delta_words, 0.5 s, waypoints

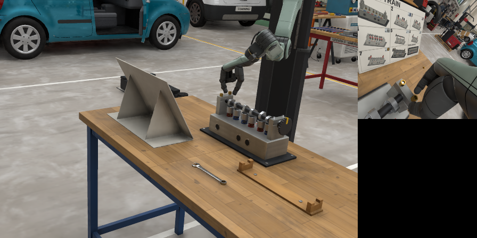R 253 503 1742, 0 100 0, -84 0 54, 11, tips 19 35 148, 21 76 150, 8 53 77, -13 50 70. Base. Camera 1549, 2 35 94, 100 -7 0

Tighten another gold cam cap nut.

R right 0 ccw 3 open 1t501499500i500502500m500498511r500499509 B500500500
